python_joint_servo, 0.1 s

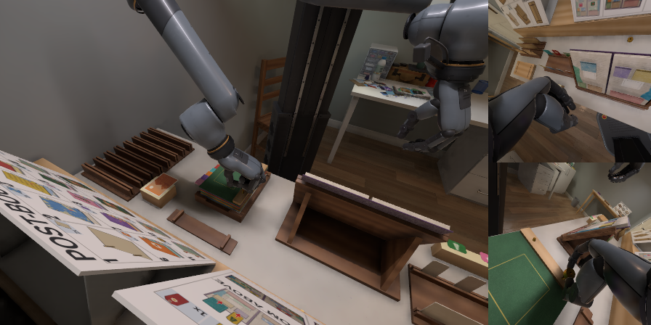R joints 14 79 -76 114 95 -13 -67, 272 -265 86, 0 0 -100, 23 97 0, 7, tips 17 29 107, 25 61 108, 6 45 63, -13 42 57. L joints -1 27 -52 134 3 -113 76, 307 86 271, -44 -8 -90, -83 -34 44, 10, tips 17 -33 124, 25 -60 124, 6 -61 125, -14 -61 121. Torso joints 931. Base. Camera 677 -337 513, -76 12 -64, 9 99 8
right.servo_j([0.248, 1.378, -1.335, 1.993, 1.651, -0.220, -1.166])
right.gripper.move(0.007)
right.move_thumb(0.017, 0.029, 0.107)
right.move_index(0.025, 0.061, 0.108)
right.move_middle(0.006, 0.045, 0.063)
right.move_ring(-0.013, 0.042, 0.057)
left.servo_j([-0.024, 0.463, -0.910, 2.340, 0.056, -1.978, 1.324])
left.gripper.move(0.010)
left.move_thumb(0.017, -0.033, 0.124)
left.move_index(0.025, -0.060, 0.124)
left.move_middle(0.006, -0.061, 0.125)
left.move_ring(-0.014, -0.061, 0.121)
torso.move(0.931)
base.move(0.000, 0.000, 0.000)

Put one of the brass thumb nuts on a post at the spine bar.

right.servo_j([0.246, 1.370, -1.332, 1.983, 1.656, -0.222, -1.175])
right.gripper.move(0.000)
right.move_thumb(0.018, 0.033, 0.105)
right.move_index(0.025, 0.056, 0.106)
left.gripper.move(0.011)
left.move_thumb(0.016, -0.033, 0.124)
left.move_index(0.024, -0.060, 0.124)
left.move_middle(0.006, -0.060, 0.124)
left.move_ring(-0.013, -0.061, 0.121)
